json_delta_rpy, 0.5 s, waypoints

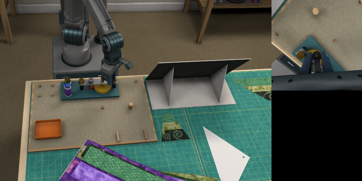R 421 142 129, 0 0 -100, 78 -62 0, 21. Base. Camera 1443 -17 1223, -65 18 -74, 16 98 9

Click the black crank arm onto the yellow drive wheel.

{"arm": {"position": {"x": -48.5, "y": -32.2, "z": 1.9}, "rotation": {"roll": -0.1, "pitch": -0.1, "yaw": 37.6}, "grip": 0.12}}
